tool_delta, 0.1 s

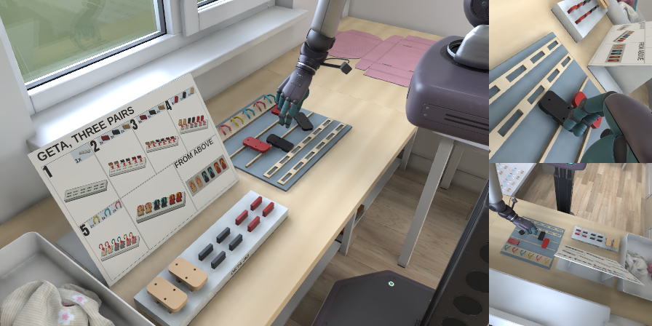R 137 636 1039, -15 98 11, -52 1 -86, 52, tips 15 13 124, 23 80 125, 6 80 125, -10 40 66, -22 39 60. Base. Camera 703, 0 61 79, 100 0 0

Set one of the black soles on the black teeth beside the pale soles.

R504537472499502502499t500500500i500500501m500500500r500500500l501500499 B500500500
